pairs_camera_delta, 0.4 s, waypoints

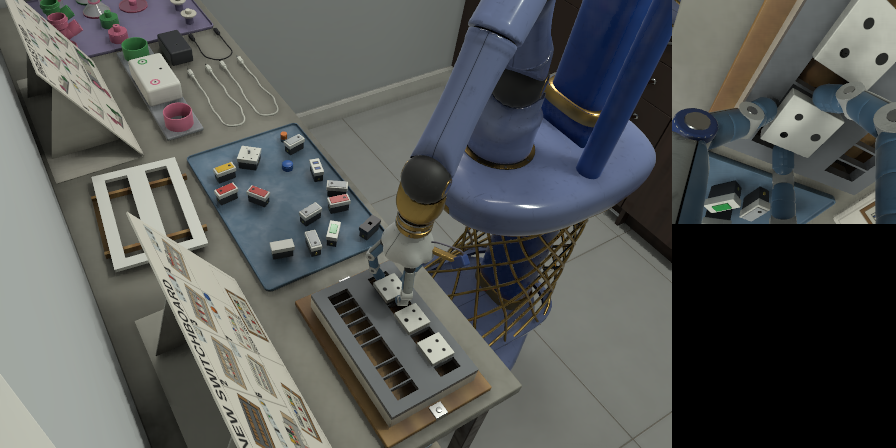R 110 104 1072, -9 68 73, -83 34 -43, 37, tips 0 -14 146, 28 15 147, -29 16 146. Base. Camera 927, 5 -67 -74

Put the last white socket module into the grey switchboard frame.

position x=+0 y=+0 z=+0 grip=+6 thumb thumb_x=+0 thumb_y=-3 thumb_z=+0 index index_x=+3 index_y=+1 index_z=+0 middle middle_x=-3 middle_y=+2 middle_z=+0 | base forward=+0 left=+0 turn_left=+0.0
